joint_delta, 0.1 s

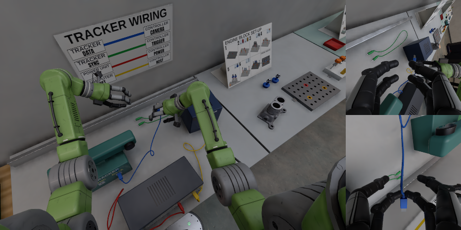R joints -8 -14 69 50 67 -103 -51, 548 12 1036, 19 60 -78, -14 80 58, 59, tips 18 -38 147, 18 38 147, -18 9 144, -18 -9 144. L joints 15 7 52 55 98 -133 133, 593 145 1114, 20 -69 -69, -22 -72 66, 20, tips 18 18 146, 18 -18 146, -18 -18 146, -18 18 146. Torso joints 837. Base. Head -6 55. Camera 105 -7 1673, 57 -6 -82, -11 -99 0

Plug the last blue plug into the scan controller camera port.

R524509559474534396565501t500500500i500500500m500485493r500516492 L500502500498502499500499i500500500m500500500r500500500 B500500500 E500500
